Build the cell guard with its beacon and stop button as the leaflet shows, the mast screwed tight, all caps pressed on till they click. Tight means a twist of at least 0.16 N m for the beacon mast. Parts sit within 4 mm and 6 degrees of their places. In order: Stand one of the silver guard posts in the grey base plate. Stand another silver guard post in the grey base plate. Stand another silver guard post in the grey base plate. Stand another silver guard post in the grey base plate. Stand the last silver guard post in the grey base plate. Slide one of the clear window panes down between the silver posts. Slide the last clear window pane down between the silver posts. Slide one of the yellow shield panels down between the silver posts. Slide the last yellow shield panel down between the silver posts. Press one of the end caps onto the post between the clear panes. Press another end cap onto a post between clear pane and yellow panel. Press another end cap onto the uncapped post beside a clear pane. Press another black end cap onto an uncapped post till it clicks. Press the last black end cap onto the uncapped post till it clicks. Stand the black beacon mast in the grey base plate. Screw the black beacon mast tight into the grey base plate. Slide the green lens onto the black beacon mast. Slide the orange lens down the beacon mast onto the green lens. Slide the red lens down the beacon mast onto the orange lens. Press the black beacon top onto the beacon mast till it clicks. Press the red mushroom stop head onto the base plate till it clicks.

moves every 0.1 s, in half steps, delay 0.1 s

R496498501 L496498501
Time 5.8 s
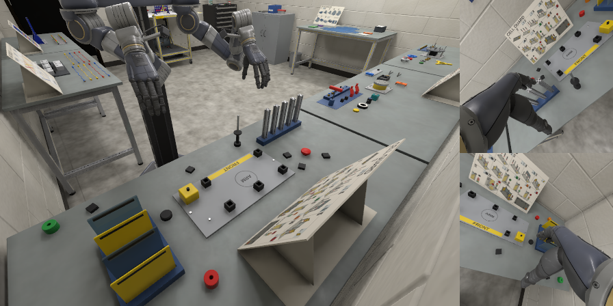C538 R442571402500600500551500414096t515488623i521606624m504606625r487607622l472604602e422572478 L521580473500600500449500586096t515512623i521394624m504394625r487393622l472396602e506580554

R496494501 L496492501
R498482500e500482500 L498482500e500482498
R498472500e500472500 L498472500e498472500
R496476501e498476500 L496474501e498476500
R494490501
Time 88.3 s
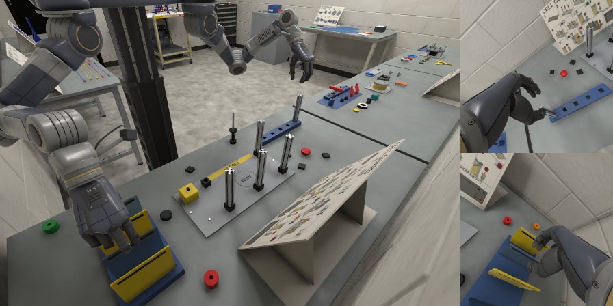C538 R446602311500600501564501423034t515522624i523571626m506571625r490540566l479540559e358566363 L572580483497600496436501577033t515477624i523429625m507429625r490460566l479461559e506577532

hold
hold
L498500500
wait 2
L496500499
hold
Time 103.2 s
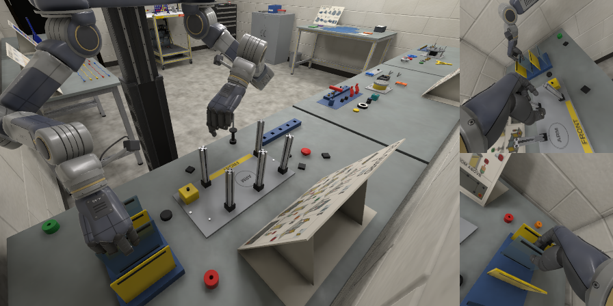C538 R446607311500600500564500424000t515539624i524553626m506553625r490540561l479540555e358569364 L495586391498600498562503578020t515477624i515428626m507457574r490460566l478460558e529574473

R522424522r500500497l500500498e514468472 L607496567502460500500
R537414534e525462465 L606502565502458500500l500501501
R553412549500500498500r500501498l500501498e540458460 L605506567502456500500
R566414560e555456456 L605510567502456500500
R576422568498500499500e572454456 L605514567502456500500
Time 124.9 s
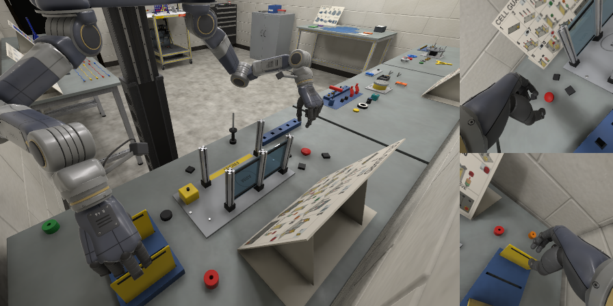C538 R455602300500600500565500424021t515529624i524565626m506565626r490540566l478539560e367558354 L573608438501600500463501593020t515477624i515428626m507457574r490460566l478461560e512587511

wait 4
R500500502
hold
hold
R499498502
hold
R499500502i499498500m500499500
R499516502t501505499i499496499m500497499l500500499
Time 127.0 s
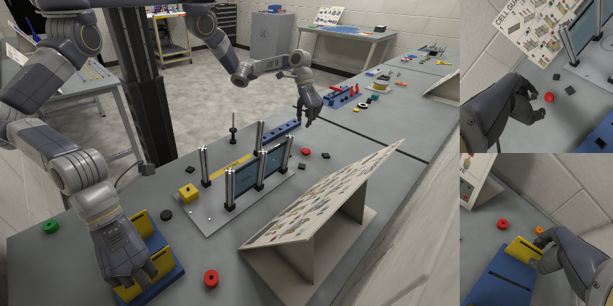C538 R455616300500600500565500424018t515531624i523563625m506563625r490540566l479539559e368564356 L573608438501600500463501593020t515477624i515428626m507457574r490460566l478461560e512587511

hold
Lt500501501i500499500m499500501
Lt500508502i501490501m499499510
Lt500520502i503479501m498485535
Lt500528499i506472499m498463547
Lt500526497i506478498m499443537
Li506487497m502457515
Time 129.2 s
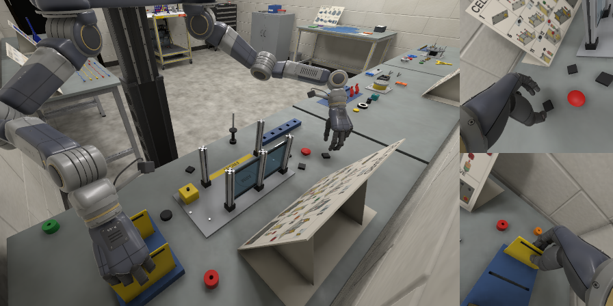C538 R455613300500600500565500424000t515540624i524554625m506554625r490540564l479539558e368563356 L598625424499600500494500600046t515484624i523422626m506423625r490459566l479461559e534570488

R501454506500494500500r500500497l501501497 L498512500t500501500i500501500m501500500r500501500l500499500
R505446513500484500500r500500497e497472488 Lt500501500i500501500l500500501
R511436528500474500500e495466487 Ll500500501
R518428543500464498500t502516494i498492497r500501497l500500498e497468488 L499500502t500501500
R526430557501456498500e502474489 Lr500499500
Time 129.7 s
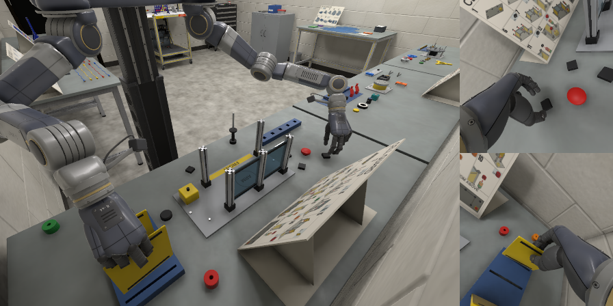C538 R457600303500600500573500431000t515539624i524553625m507554625r490540560l479540554e366557354 L599629424500600500494500600044t515483624i523423626m507423625r490460566l479461560e534570487

R530436565501452498500e507476488
R531444569500450498500r499501498l500501499
R531450569500448498500
R531456571501448498500
R531460569501448498500r500502499l500501499
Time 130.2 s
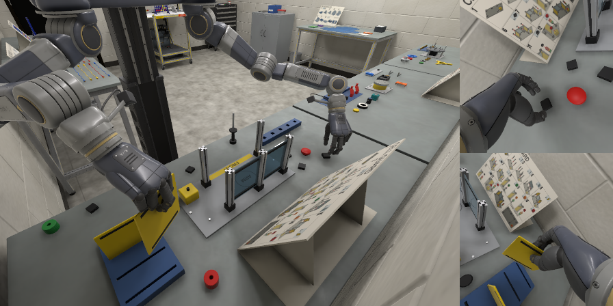C538 R465583320502600500596498471000t515539624i524553625m507554625r490541557l479541552e367551351 L599629424500600500494500600045t515483624i523423626m507423625r490460566l479461560e534570487

R531462571501448498500e536482485
R532464573500450498500
R534468574500450498500 L496498501
R535470576502448500500
R535472576502450500500
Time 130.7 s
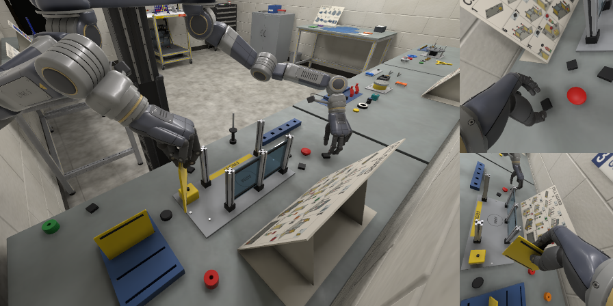C538 R475573340503600501598497520000t515539624i524553625m507554625r490543556l478542551e377548348 L599629424500600500494500600045t515483624i523423626m507423625r490460566l479461560e534570487

R535476578501454498500e558486492
R535480576501460498500
R532484573500466498500
R526492564500474498500
R521502553500482500500
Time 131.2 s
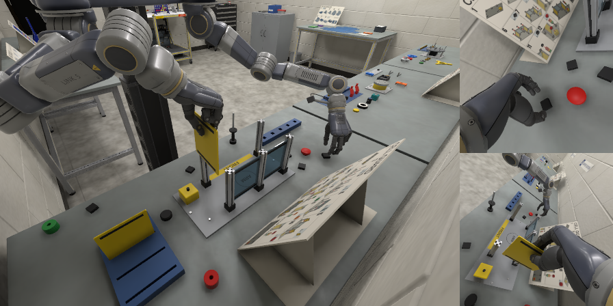C538 R485567361503600503581496558000t515539624i524553625m507554625r490543556l478542551e392545346 L599629424500600500494500600045t515483624i523423626m507423625r490460566l479461560e533570487

R512510534502492500500
R506514515e506502501
R499510504e502500500
R496504501
hold
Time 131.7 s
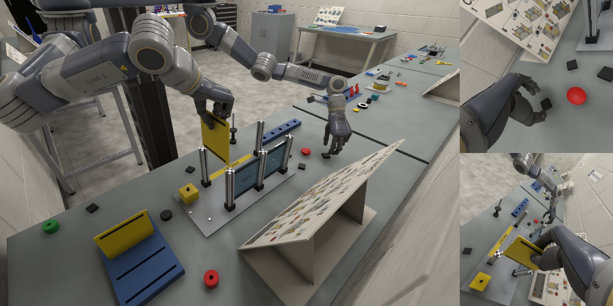C538 R489570369503600504576495564000t515539624i524553625m507554625r490543556l478542551e397545346 L599629424500600500494500600045t515483624i523423626m507423625r490460566l479461560e533570487

hold
R498498500
hold
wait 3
R496498499
hold
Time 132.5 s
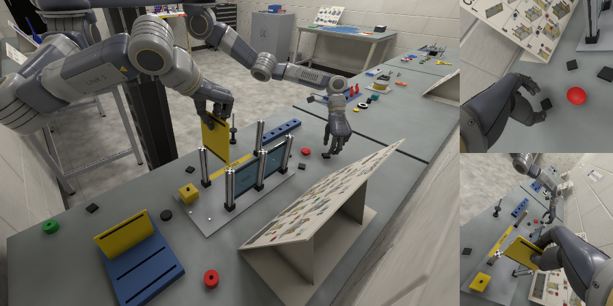C538 R489570369504600504576495564000t515539624i524553625m507554625r490543556l478542551e397546346 L599629424500600500494500600045t515483624i523423626m507423625r490460566l479461560e534570487

hold
hold
R495504503502498500500
R493510504503498497500
R494512501
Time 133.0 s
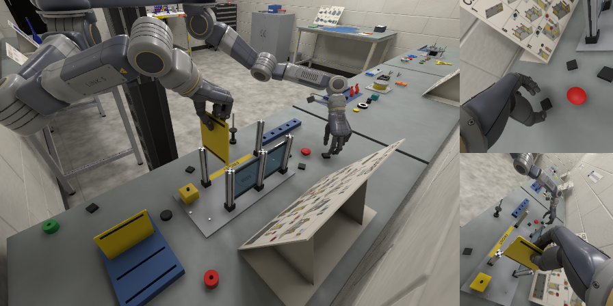C538 R489571369504600505576494565000t515539624i524553625m507554625r490543556l478542551e396546346 L599629424500600500494500600045t515483624i523423626m507423625r490460566l479461560e533570487

R496510501
R498510500
R498510500
R498510500
R496508501
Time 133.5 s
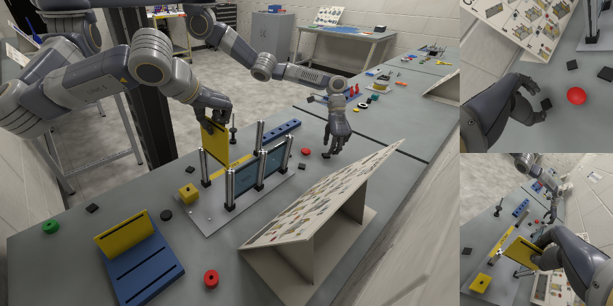C538 R488574369505600505576493565000t515539624i524553625m507554625r490543556l478542551e395549347 L599629424500600500494500600045t515483624i523423626m507423625r490460566l479461560e533570487

R496504501
hold
hold
R499522502
R499546502
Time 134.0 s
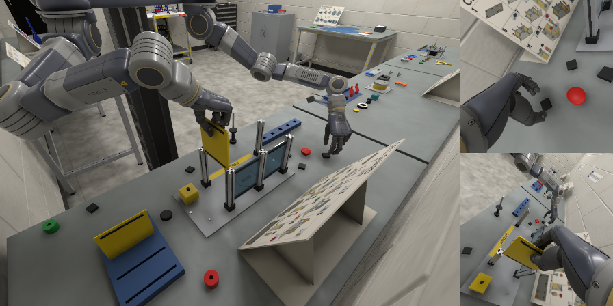C538 R488576369505600505576493565000t515539624i524553625m507554625r490543556l478542551e395550347 L599629424500600500494500600045t515483624i523423626m507423625r490460566l479461560e533570487

R496562501e494530510
R496570499e492528510
R496576499500500500500
R496574499
R498568500
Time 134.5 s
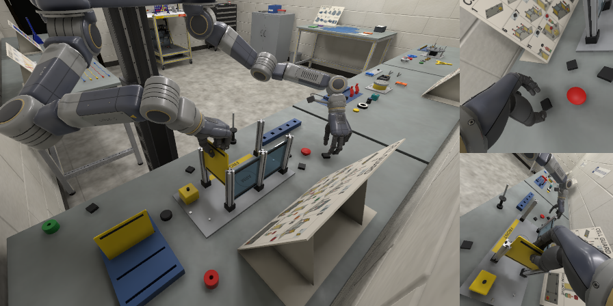C538 R488595369504600506576493565000t515540624i524553625m507554625r490543556l478542551e393559350 L599629424500600500494500600045t515483624i523423626m507423625r490460566l479461560e533570487

R498558500
R496544501
R496530501e499508504
R498516500
hold
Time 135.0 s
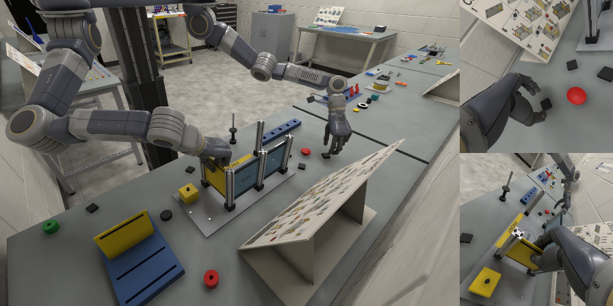C538 R488608369504600506576493565000t515539624i524553625m507554625r490543556l478542551e392566354 L599629424500600500494500600045t515483624i523423626m507423625r490460566l479461560e533570487

hold
hold
R496498501t501508497i499495498m499496498
R496500501t501500500i500499500m500499500
Rt500499500i500502500m500502500
R498496500t500498500i500503500m500503500
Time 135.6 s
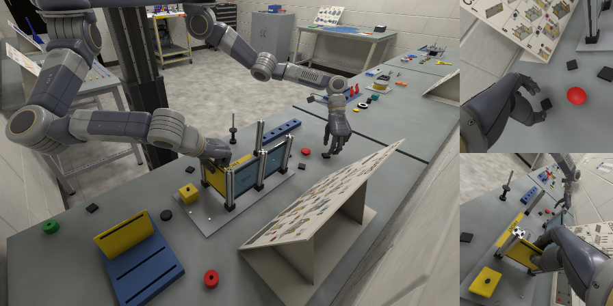C538 R488608369504600505576493565001t515538624i524554626m507554625r490543556l478542551e392566354 L599629424500600500494500600045t515483624i523423626m507423625r490460566l479461560e534570487

R498478500t500497500i500504500m500504500
R498454500t500492500i500509500m500508500r500499502l500499501
R496430501500502500500m500508500r500497503l501497503
R494418499500510500500r500499505l501498505e500462482
R478420485500526502500r500499504e473462482
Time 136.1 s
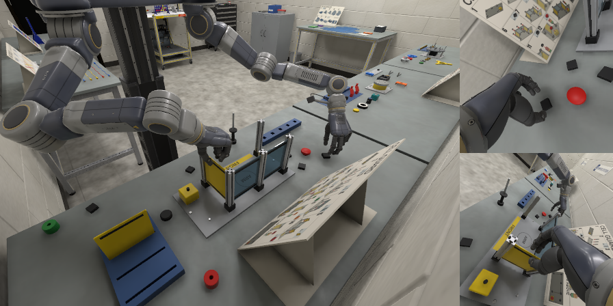C538 R488597369505600505577493564018t515530624i524564626m507564625r490541558l478539553e392562352 L599629424500600500494500600045t515483624i523423626m507423625r490460566l479461560e533570487

R460434469500542502500l500500502e448472490
R444460454500548502500r500500502l500500502e430488500
R436484446500550502500r500500502e424498510
R436498446500550502500r500500502e426504516
R440504448499550502500r500500502l500500502e432504518
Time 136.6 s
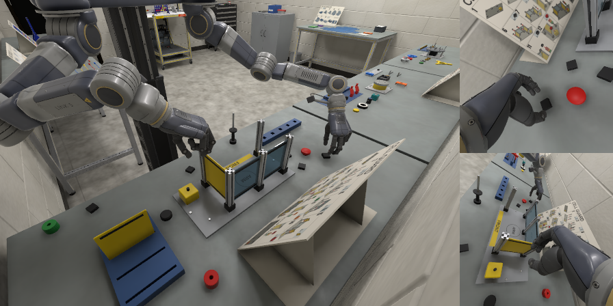C538 R475585357505600504596495527020t515529624i524564626m507565625r490541563l478539557e377557351 L599629424500600500494500600045t515483624i523423626m507423625r490460566l479461560e534570487

R443506452499550504500r500500502e441504520
R444506454499550504500r500500502e445504521
R443508452499550502500l501500501e450502522
R443512452500550502500
R443514452500550502500
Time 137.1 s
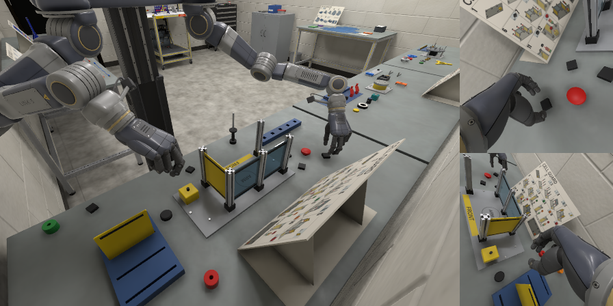C538 R460587343503600501598497479020t515529624i524564626m507565625r490541566l479539559e360558357 L599629424500600500494500600045t515483624i523423626m507423625r490460566l479461560e534570487

R443516452499550504500
R441518452499548504500
R443522452499544502500e473508523
R448524455499538502500
R451526460499534502500
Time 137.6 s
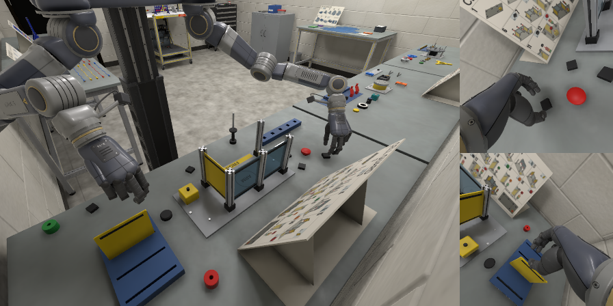C538 R444592330501600500579499438020t515529624i524564626m507565625r490541566l479539560e350561365 L599629424500600500494500600045t515483624i523423626m507423625r490460566l479461560e534570487

R459530467500528502500
R469534474500520502500
R480530484499510502500
R488522493498504500500
R496512499
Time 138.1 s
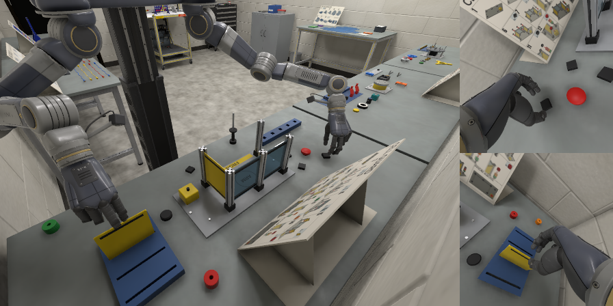C538 R436601322500600500565500424020t515529624i524564626m507565625r490541566l479539560e347566370 L599629424500600500494500600045t515483624i523423626m507423625r490460566l479461560e534570487

hold
hold
R499500502
hold
hold
R498498500
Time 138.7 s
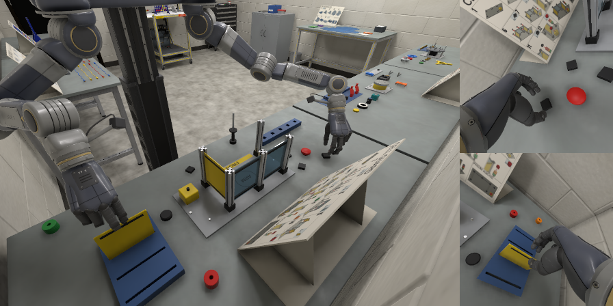C538 R436602322500600500565500424020t515529624i524564626m507565625r490541566l479539560e346567371 L599629424500600500494500600045t515483624i523423626m507423625r490460566l479461560e534570487

hold
R498502500t500499500i500499500
R500516502t500504499i500497499m500497499
R499534504500502500500t500501500i500499500m500498500e504512507
R499546504t500505499i500497499m500498499l500500499e503516512
R499548502t501510497i499495498m499496498r500500497l500500498
R499542502t500499500i500501500m500501500r500499500l500500501
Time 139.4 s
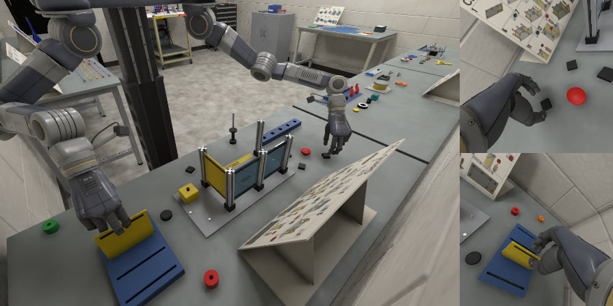C538 R436609323500600500565500424016t515532624i524562625m507563625r490541566l479539559e347569373 L599629424500600500494500600045t515483624i523423626m507423625r490460566l479461560e534570487

R499530502t500495501l500500501
R498516500t499494502r500500502
hold
hold
hold
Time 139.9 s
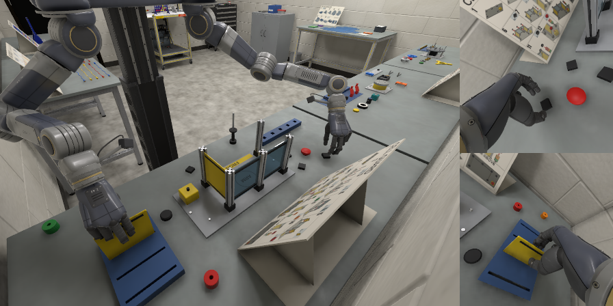C538 R436616323500600500565500424018t515531624i524563625m507563625r490540566l479539560e347573375 L599629424500600500494500600045t515483624i523423626m507423625r490460566l479461560e534570487

hold
hold
R500498502
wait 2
R499500502
hold
Rt500504500i500497500m500497500
Ri500496500m500496500
R499500502t500504500i500496500m500496500
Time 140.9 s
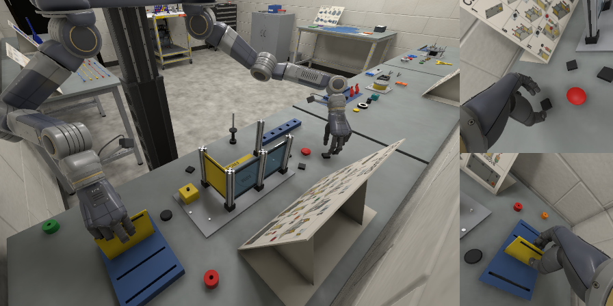C538 R436616323500600500565500424014t515532624i524562625m507562625r490540566l479539560e347573375 L599629424500600500494500600045t515483624i523423626m507423625r490460566l479461560e534570487

Rt500504500i500496500m500496500
Ri500496500m500496500
R498500500t500504500i500495500m500496500
Rt500504500i500495500m500496500
Rt500504500i500495500m500496500
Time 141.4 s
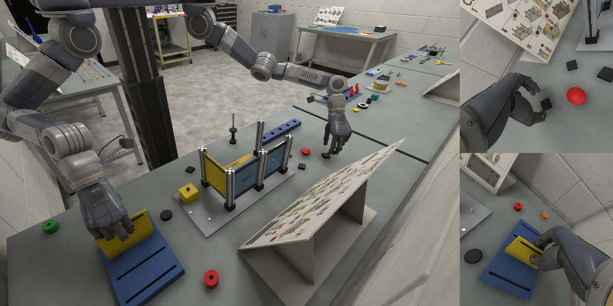C538 R436616323500600500565500424003t515538624i524555626m507556625r490540566l479539560e347573376 L599629424500600500494500600045t515483624i523423626m507423625r490460566l479461560e534570487

R499496502t500499500i499500500m500498500
R499486502t501507498i499497499m499498499r500500499l500500499
R498472500t501514495i498494497m499496497r500500497l501500497
R498464500t502519492i498492496m499494496
R498460500t502517493m500493496r500500497l501501497
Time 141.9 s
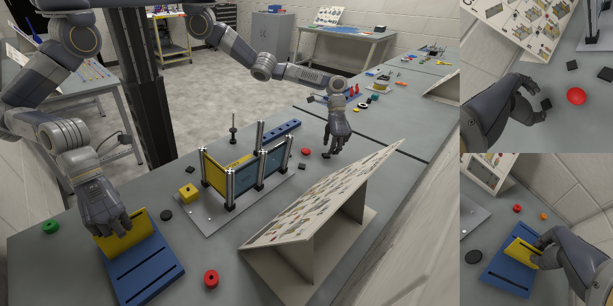C538 R436612323500600500565500424000t515539624i523554625m506554625r490540564l479539558e347572375 L599629424500600500494500600045t515483624i523423626m507423625r490460566l479461560e534570487

R499454502502496500500i498491497r500500497l501500497e497472480
R501444504502490500500m500492497r500500497l500500498e494464477
R509430510500486500500r500500497l500500498e501460469
R521416520500480498500e506456464
R542414539500474498500t501516494r500501497l500501498e520456456
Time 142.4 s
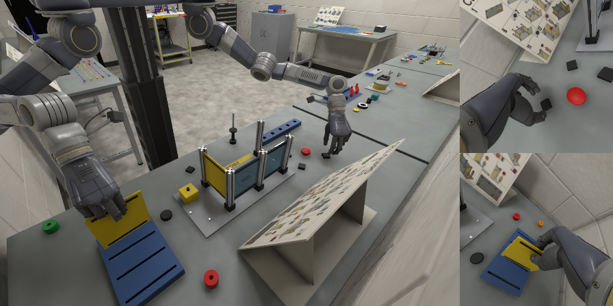C538 R438596324500600500571500429000t515540624i523554626m507554625r490540560l479540554e346564369 L599629424500600500494500600045t515483624i523423626m507423625r490460566l479461560e534570487

R563420557500468500500e537460450
R576432568500464500500e551462447
R581442573501464498500r499501499l500501499e558462449
R584450577501462498500
R586456576500460498500
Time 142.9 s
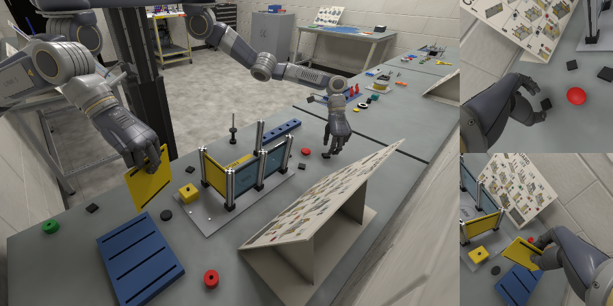C538 R457577341501600500590499455000t515540624i523553626m507554625r490541557l478541552e356553356 L599629424500600500494500600045t515483624i523423626m507423625r490460566l479461560e534570487

R587462578500458498500r500501499l500501499e588476463
R587466580501456498500e589472468
R589468579501456498500e595476475
R589470579501456496500e601480484
R589474579501458496500e601484492
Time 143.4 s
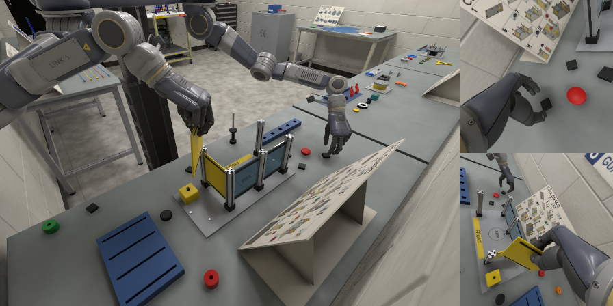C538 R482568362502600501600498496000t515540624i523553626m507554625r490542556l478542551e381545346 L599629424500600500494500600045t515483624i523423626m507423625r490460566l479461560e534570487

R589478579499458496500e607480501
R589482581500458498500
R589484581501460498500
R589486581501462496500e608488532
R587490582499464496500e609484542
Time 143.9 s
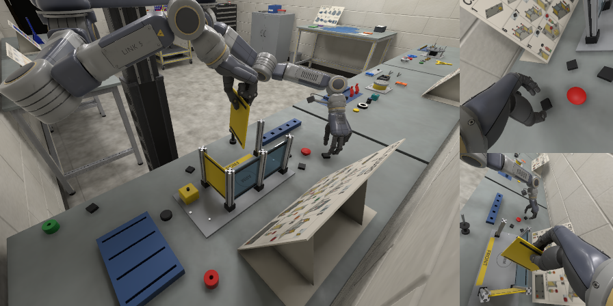C538 R508563385503600503594496535000t515540624i523553626m507554625r490542556l478542551e411540348 L599629424500600500494500600045t515483624i523423626m507423625r490460566l479461560e533570487

R585494578500466498500e605486551
R581500573501470498500e594488556
R571506563501476496500
R558512554499482496500t501516494m498492495r500501500
R545518543500486498500
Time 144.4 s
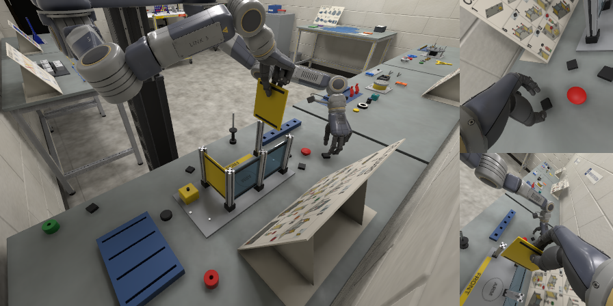C538 R531563405503600504580495560000t515540624i523553626m507554625r490542556l478542551e438536362 L599629424500600500494500600045t515483624i523423626m507423625r490460566l479461560e533570487

R534524531500490498500
R519524518
R506520507
R498512500
hold
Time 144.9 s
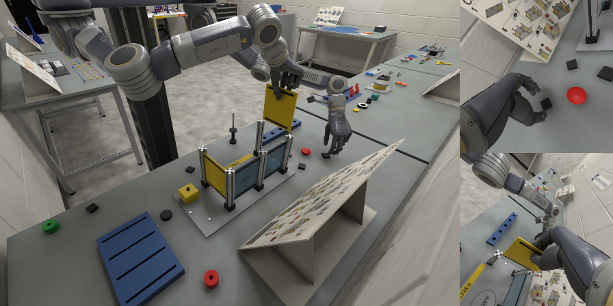C538 R538569411504600504576495565000t515540624i523553626m505553624r490543556l478542551e446538370 L599629424500600500494500600045t515483624i523423626m507423625r490460566l479461560e533570487

R496500501
hold
Rm500493497
hold
hold
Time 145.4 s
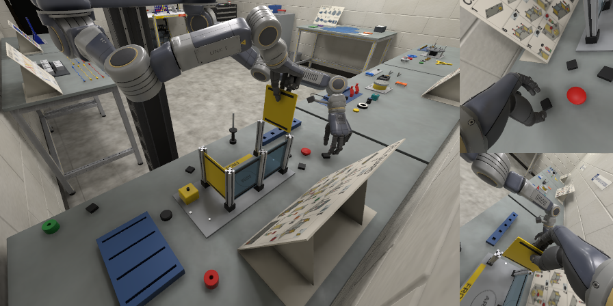C538 R538570411504600504576495565000t515540624i523553626m505554625r490543556l478542551e446539370 L599629424500600500494500600045t515483624i523423626m507423625r490460566l479461560e533570487

hold
hold
R494498499
hold
hold
hold
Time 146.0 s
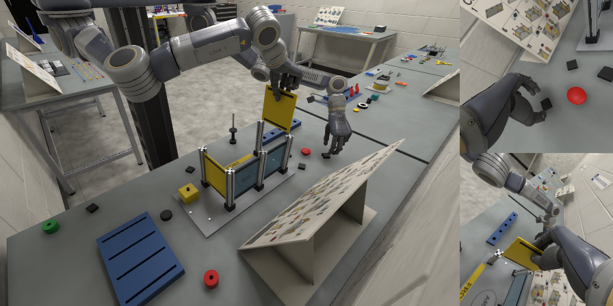C538 R538570411504600504576495565000t515540624i523553626m505554625r490543556l478542551e446539370 L599629424500600500494500600045t515483624i523423626m507423625r490460566l479461560e533570487

R496502501503502497500
R496506501507504496500
R496508501507502496500
R496510501
R496510501
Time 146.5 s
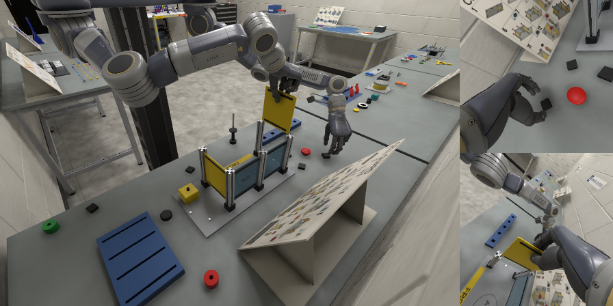C538 R538571411506600508577490563000t515540624i523553626m505554625r490543556l478542551e444542369 L599629424500600500494500600045t515483624i523423626m507423625r490460566l479461560e533570487

R496508501
R496508501
R496508501t501515495m500492496
R496506501
hold
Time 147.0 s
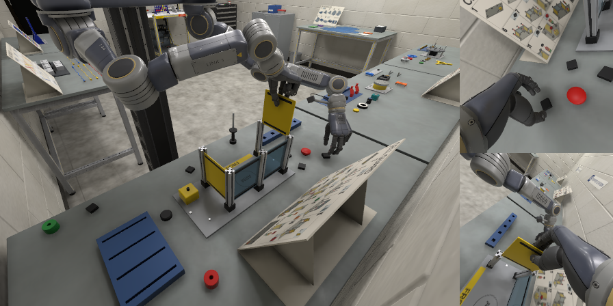C538 R538574411506600508577490563000t514539624i523553626m506554625r490543556l478542551e444544369 L599629424500600500494500600045t515483624i523423626m507423625r490460566l479461560e533570487

hold
hold
R496520501e500502500 L496516501500502500500t500498500i500501500m500501500
R496544501 L496534501500504500500t500493499i500504499m499504499r500500499l500500499
R498562499 L496538501t500498500i500501500m500501500r500501500
R498572499 L496530499t500493499i500504499m500504499r500500499l500500499
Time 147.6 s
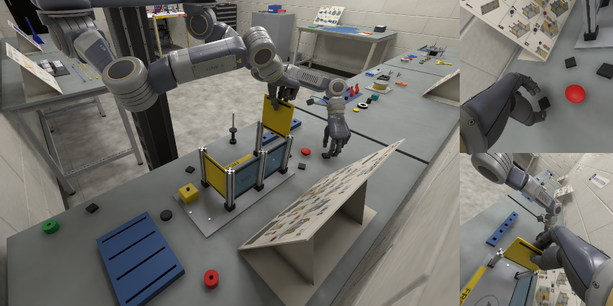C538 R538579411506600508577490563000t514539624i523553626m506554625r490543556l478542551e443545369 L599633424500600500496500600041t515481624i523425625m506425625r490460566l479461560e534570485

R496574501 L496516499t500500501i500502500m500502500r500500501l501500500
R496572501 L496502501t500496500r500499500
R496568501e496528511 Lt500502501l500500501
R496560501 Lt500502500
R496544501
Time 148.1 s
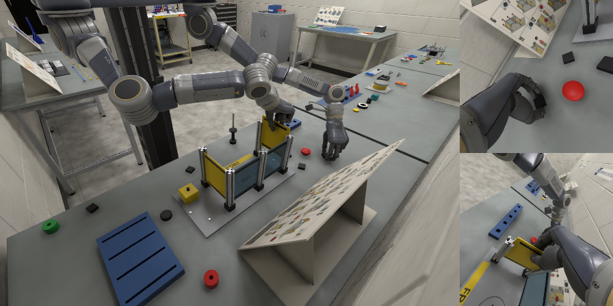C538 R538600411506600508577491563000t514539624i523553626m506554625r490543556l478542551e441556371 L599638424500600500496500600034t515476624i523428625m506428625r490459566l479461559e533569482

R496530501 Lr500501500
R496514501
hold
hold
hold
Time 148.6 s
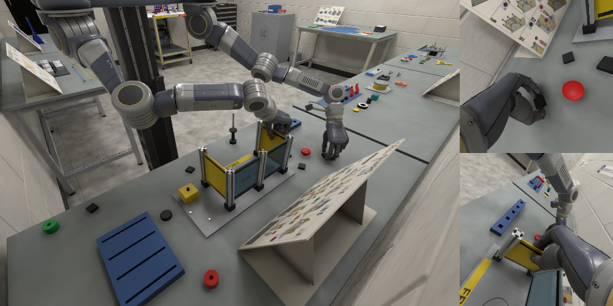C538 R538607411506600508577490563000t514539624i523553626m506554625r490543556l478542551e441559373 L599638424500600500496500600036t515479624i523428625m506428625r490460566l478461560e534569482

Rt500512496i499494498m500494497 L496498501t500496500i500503500m500503500
R498502500t500504499i500498499m500498499 L496500501t500495500i500504500m500504500
Rt500499500i500501500m500501500 Lt500495500i500504500m500504500
R496498501t500498500i500502500m500502500 Lt500496500i500504500m500504500
R496478499t500497500i500503500m500503500 Lt500496500i500504500m500504500
R496452499t500496500i499504500m500504500 Lt500496500i500504500m500504500
